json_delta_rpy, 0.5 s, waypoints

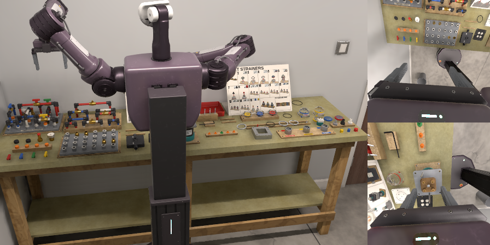R 408 -165 174, 0 0 -100, -100 0 0, 61. L 314 467 496, 0 0 -100, 0 -100 0, 110. Base. Camera -1292 133 1064, 86 -14 -49, -16 -99 0

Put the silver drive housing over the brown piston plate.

{"right": {"position": {"x": -3.8, "y": -74.0, "z": 32.9}, "rotation": {"roll": 0.0, "pitch": -0.2, "yaw": 15.1}, "grip": 1.00}, "left": {"position": {"x": -0.3, "y": 0.2, "z": 0.0}}, "base": {"forward": -0.1, "left": 0.0, "turn_left": 0.0}}
